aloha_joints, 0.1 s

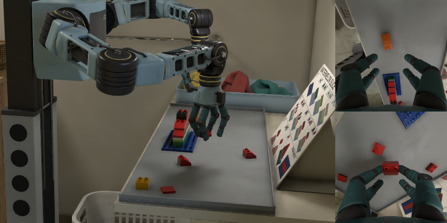R joints 70 47 -73 102 77 -95 3, 477 -194 109, 1 0 -100, 65 76 1, 25, tips 19 -21 131, 19 20 131, -19 27 132, -19 -26 132. L joints 104 66 -104 120 -86 86 44, 410 249 156, 0 0 -100, 99 -17 0, 55, tips 19 35 131, 19 -36 131, -19 -35 131, -19 36 131. Torso joints 682. Base. Camera 552 -1675 559, -12 96 -26, 99 13 3
[1.810, 1.158, -1.815, 2.103, -1.504, 1.497, 0.763, 0.49, 0.019, 0.035, 0.131, 0.019, -0.036, 0.131, -0.019, -0.035, 0.131, -0.019, 0.036, 0.131, 1.226, 0.826, -1.270, 1.787, 1.347, -1.651, 0.055, 0.22, 0.019, -0.021, 0.131, 0.019, 0.020, 0.131, -0.019, 0.027, 0.132, -0.019, -0.026, 0.132, 0.682, 0.000, 0.000, 0.000]

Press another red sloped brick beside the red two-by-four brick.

[1.810, 1.158, -1.815, 2.103, -1.504, 1.497, 0.763, 0.49, 0.019, 0.035, 0.131, 0.019, -0.036, 0.131, -0.019, -0.035, 0.131, -0.019, 0.035, 0.131, 1.228, 0.782, -1.248, 1.874, 1.357, -1.699, 0.379, 0.09, 0.019, 0.006, 0.119, 0.019, -0.022, 0.104, -0.019, 0.027, 0.132, -0.019, -0.026, 0.132, 0.682, 0.000, 0.000, 0.000]
